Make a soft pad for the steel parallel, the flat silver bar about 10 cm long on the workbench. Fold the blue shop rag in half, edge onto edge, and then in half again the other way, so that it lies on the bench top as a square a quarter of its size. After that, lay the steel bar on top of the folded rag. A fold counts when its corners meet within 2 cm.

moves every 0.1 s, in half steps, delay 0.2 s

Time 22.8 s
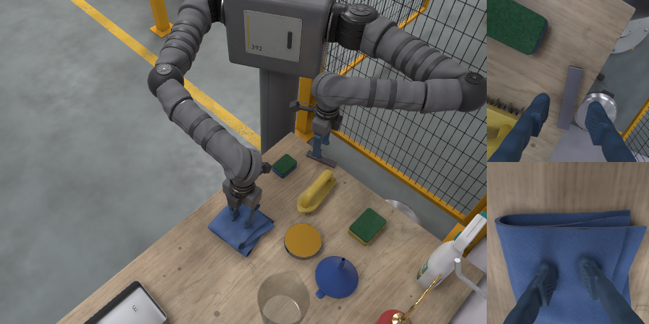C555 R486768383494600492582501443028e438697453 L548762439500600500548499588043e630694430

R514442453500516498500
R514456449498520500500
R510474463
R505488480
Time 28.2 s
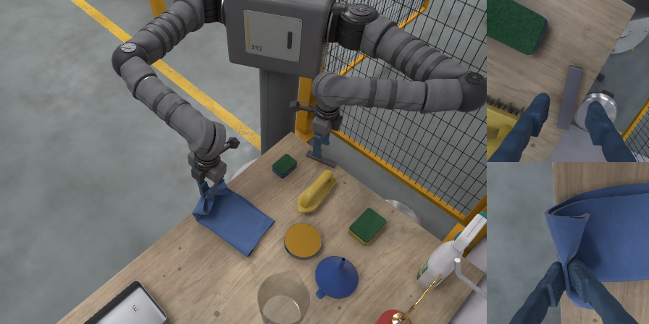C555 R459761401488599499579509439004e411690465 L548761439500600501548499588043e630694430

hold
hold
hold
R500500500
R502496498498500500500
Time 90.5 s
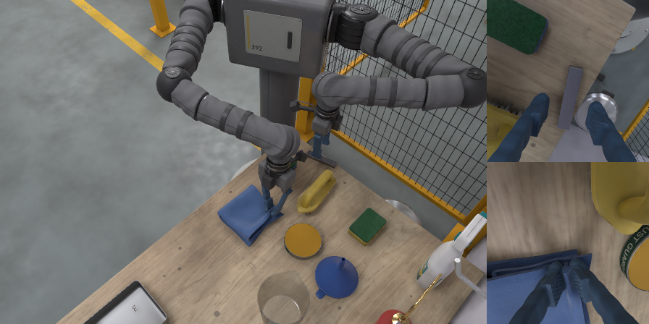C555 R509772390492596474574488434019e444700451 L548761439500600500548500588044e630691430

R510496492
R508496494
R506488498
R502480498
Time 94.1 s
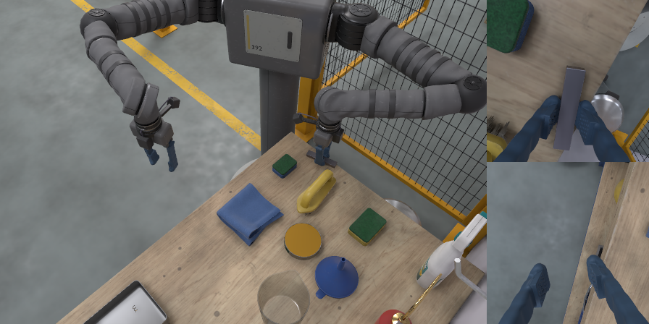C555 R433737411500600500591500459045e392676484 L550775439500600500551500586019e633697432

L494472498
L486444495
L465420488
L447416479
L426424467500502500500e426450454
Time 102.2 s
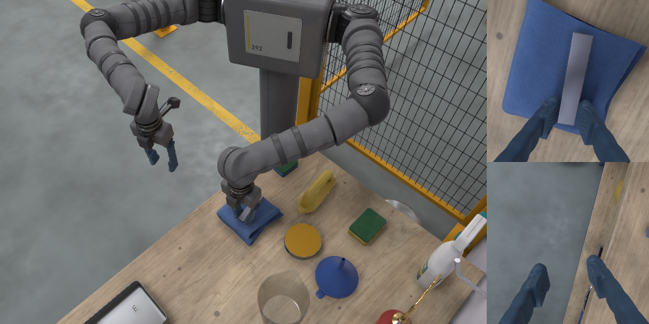C555 R433737411500600500591500459045e392676484 L487769382499600500579500439019e564686412

hold
hold
hold
L500502500500500498514
hold
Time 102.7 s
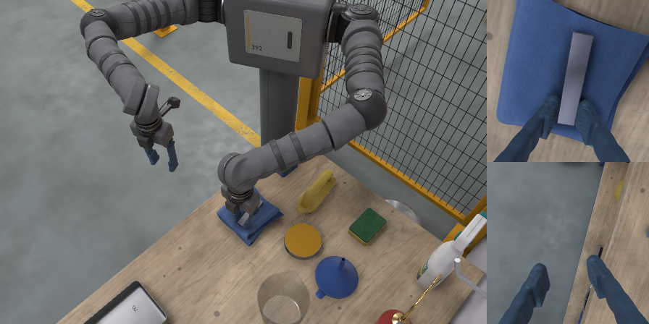C555 R433737411500600500591500459045e392676484 L487771382499600500579500439019e563688412

hold
hold
hold
hold
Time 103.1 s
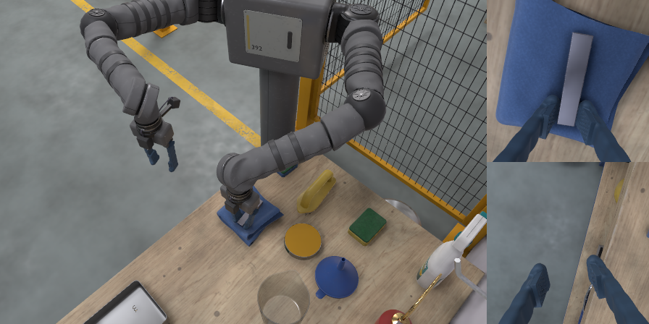C555 R433737411500600500591500459045e392676484 L487771382500600500579500439033e563688412

L500488500
L500462500
L502436502500500502505
L506416506500498500500
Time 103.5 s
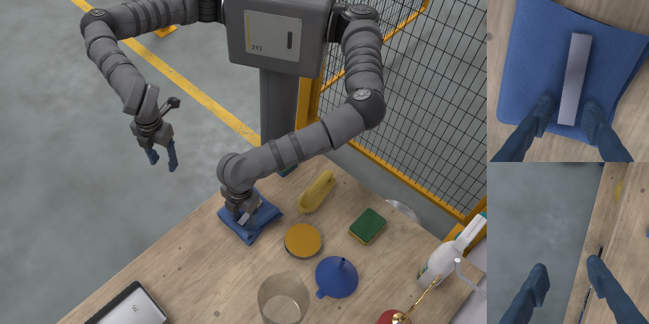C555 R433737411500600500591500459045e392676484 L487769382500600500579500439033e563686413

L517414515500494500508
L529418525500490500500
L544430534500484500500
L554442541502482500500
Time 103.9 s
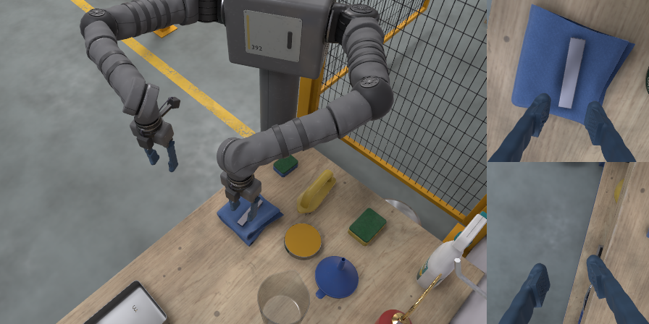C555 R433737411500600500591500459045e392676484 L490754384500600500581500441041e568677414

L558452545502480500503
L560460549502478500500
L550470540502482498500
L529484525
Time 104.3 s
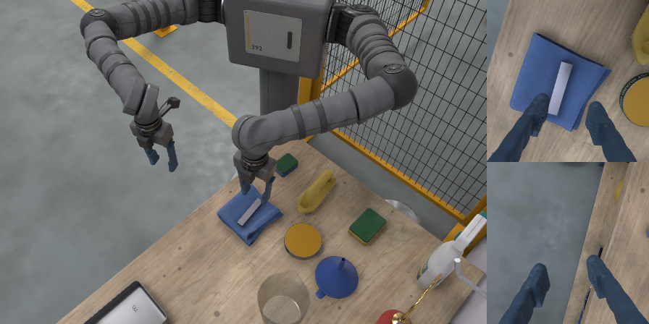C555 R433737411500600500591500459045e392676484 L500745392499600499588501452044e580671415

L512494509502496498500
L502500502
hold
hold
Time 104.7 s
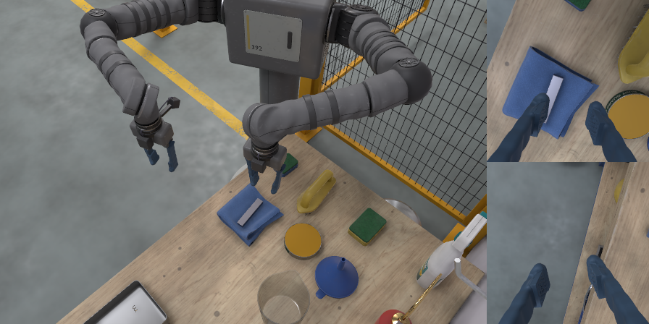C555 R433737411500600500591500459045e392676484 L504743395500600500590500456044e584669416

hold
hold
hold
L500500500
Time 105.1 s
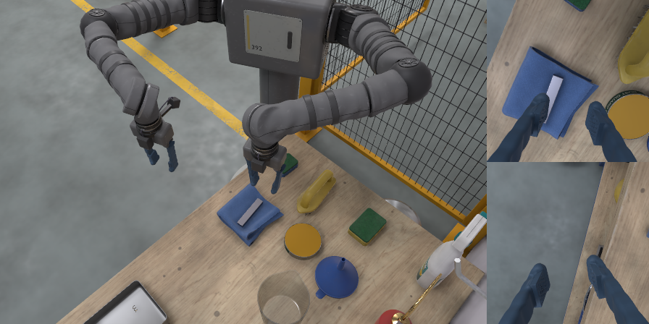C555 R433737411500600500591500459045e392676484 L504743395500600500590500456044e584669416

hold
hold
hold
hold
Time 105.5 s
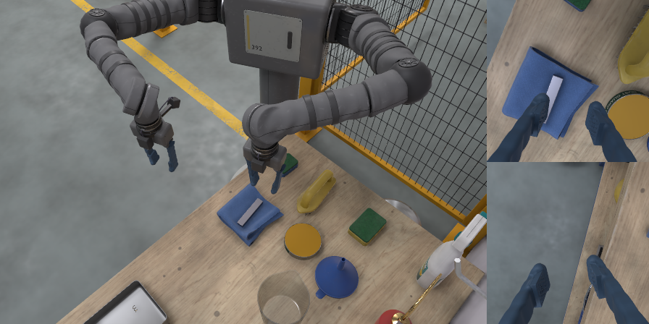C555 R433737411500600500591500459045e392676484 L504743395500600500590500456044e584669416

hold
hold
hold
hold
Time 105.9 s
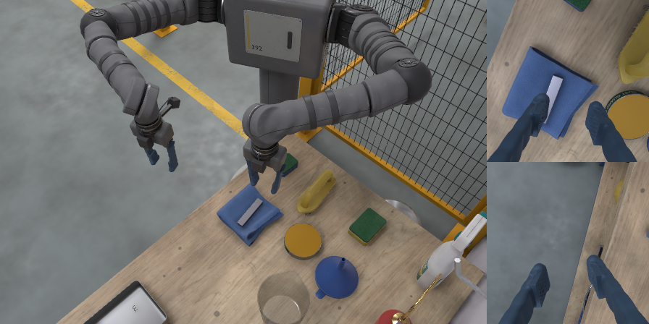C555 R433737411500600500591500459045e392676484 L504743395500600500590500456044e584669416

done
